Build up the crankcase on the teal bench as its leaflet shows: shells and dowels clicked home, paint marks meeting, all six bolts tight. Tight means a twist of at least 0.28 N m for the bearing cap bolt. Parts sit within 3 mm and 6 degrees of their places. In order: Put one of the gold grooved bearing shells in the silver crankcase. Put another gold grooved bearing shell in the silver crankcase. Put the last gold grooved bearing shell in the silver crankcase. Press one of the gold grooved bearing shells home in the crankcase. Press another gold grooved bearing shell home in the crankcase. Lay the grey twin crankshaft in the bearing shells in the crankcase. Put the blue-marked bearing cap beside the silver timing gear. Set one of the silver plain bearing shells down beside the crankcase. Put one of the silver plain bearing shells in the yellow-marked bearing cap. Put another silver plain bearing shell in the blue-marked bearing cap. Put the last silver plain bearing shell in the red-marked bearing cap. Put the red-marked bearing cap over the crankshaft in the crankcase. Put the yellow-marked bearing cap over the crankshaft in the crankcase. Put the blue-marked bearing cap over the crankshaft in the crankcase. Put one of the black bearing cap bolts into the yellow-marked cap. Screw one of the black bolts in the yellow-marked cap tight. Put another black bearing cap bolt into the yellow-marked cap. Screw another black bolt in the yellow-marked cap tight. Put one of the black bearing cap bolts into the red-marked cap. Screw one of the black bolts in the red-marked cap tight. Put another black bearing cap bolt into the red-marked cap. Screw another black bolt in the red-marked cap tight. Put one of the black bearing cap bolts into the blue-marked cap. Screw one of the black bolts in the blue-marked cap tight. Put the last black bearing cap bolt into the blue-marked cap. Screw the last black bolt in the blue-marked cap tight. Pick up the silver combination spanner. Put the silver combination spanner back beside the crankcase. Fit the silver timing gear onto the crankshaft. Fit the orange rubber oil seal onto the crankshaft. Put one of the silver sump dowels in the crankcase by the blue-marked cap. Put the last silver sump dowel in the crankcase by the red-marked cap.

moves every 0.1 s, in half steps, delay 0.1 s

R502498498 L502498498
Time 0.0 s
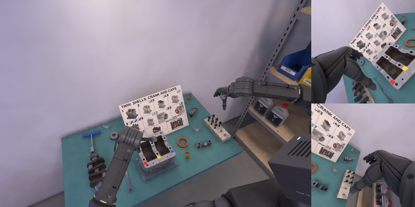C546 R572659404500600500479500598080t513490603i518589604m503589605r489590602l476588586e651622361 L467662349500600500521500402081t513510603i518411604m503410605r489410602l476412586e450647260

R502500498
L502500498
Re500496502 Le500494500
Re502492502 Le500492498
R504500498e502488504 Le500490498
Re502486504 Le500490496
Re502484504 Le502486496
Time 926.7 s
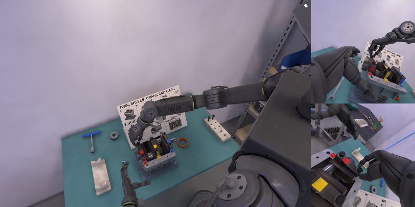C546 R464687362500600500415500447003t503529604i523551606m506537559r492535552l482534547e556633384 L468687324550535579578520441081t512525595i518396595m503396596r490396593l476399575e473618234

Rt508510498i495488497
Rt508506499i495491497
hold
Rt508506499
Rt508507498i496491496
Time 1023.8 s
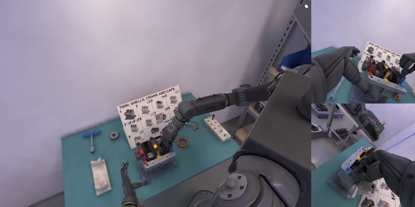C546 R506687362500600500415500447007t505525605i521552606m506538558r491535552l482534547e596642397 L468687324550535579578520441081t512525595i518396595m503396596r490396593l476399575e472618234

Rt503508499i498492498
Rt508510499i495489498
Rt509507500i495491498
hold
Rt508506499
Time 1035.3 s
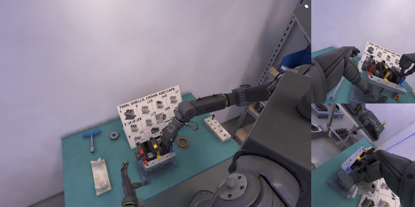C546 R506687362500600500415500447009t511524604i516553605m506538558r491535552l482534547e596642396 L468687324550535579578520441081t512525595i518396595m503396596r490396593l476399575e472618234

Rt493506500i506495500
Rt500508500i500493499
Rt506510499i496490498
Rt508510498i494489497
Rt509506499i496492497
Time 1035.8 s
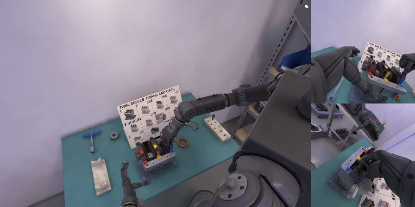C546 R505687362500600500415500447000t504532605i522547606m506538558r491535552l482534547e596643396 L468687324550535579578520441081t512525595i518396595m503396596r490396593l476399575e472619234

Ri496492497
hold
Rt508507498i496491497
Rt508508497i496491496
Rt508509497i496490496
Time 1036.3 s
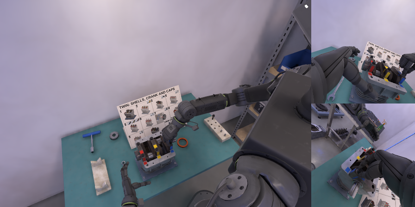C546 R505687362500600500415500447001t508530605i519549606m506538558r491535552l482534547e596642396 L468687324550535579578520441081t512525595i518396595m503396596r490396593l476399575e472619234

Rt508510497
Ri498489496
Rt506511496
Rt502499500i499501500
Rt501496499i499504500
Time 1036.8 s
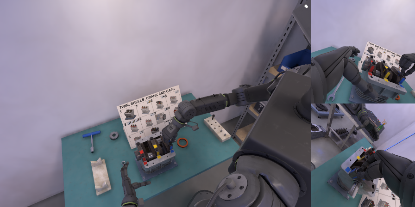C546 R505687362500600500415500447003t513528605i513550606m506538558r491535552l482534547e596643396 L468687324550535579578520441081t512525595i518396595m503396596r490396593l476399575e472619234

Rt501496500i500504500
Rt497497500i503502500
Rt492500500i508500500
Rt489503500i510496500
Rt491505500i509495500
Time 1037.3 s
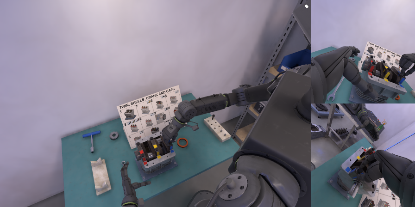C546 R506687362500600500415500447009t511524605i516553606m506538558r491535552l482534547e596642396 L468687324550535579578520441081t512525595i518396595m503396596r490396593l476399575e472618234

Rt497507499i503494499
Rt504509499i497491498
Rt508511498i494489497
Rt509506499i495492497
Ri496492497
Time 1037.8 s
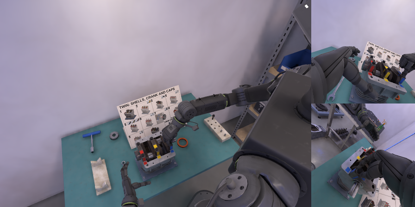C546 R505687362500600500415500447000t505532605i522547606m506538558r491535552l482534547e596643396 L468687324550535579578520441081t512525595i518396595m503396596r490396593l476399575e472619234

Rt508506499
Rt508507498i496492497
Rt508508498
Rt509508497i496491496
Rt508509497i497490496
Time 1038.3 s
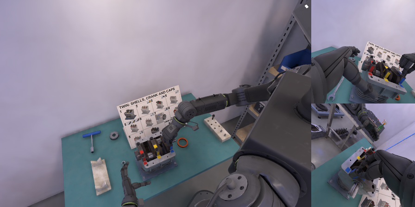C546 R505687362500600500415500447001t508529605i518549606m506538558r491535552l482534547e596643396 L468687324550535579578520441081t512525595i518396595m503396596r490396593l476399575e472619234

hold
Ri499489496
Rt503500500i498500500
Rt502497500i498503500
Rt502496500i499504500
